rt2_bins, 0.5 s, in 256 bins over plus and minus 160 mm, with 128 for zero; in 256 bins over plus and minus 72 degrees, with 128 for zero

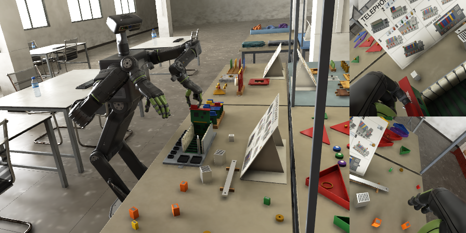R 381 -452 337, 0 0 -100, 94 -34 0, 96, tips 15 -12 123, 21 106 124, 4 106 125, -13 107 122, -28 104 102. L 416 -24 213, -7 0 -100, -100 0 7, 20, tips 15 -22 124, 15 -70 125, 6 -45 63, -10 -42 56, -22 -42 51. Base. Camera 855 -1504 756, -33 87 -36, 94 32 -10

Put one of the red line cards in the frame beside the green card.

0 128 128 128 128 128 128 0 128 128 128 128 128 128 128 128 128 128 128 128 128 128 128 128 130 120 126 130 128 243 128 128 128 128 128 128 128 128 128 128 128 128 128 128 128 128 128 128
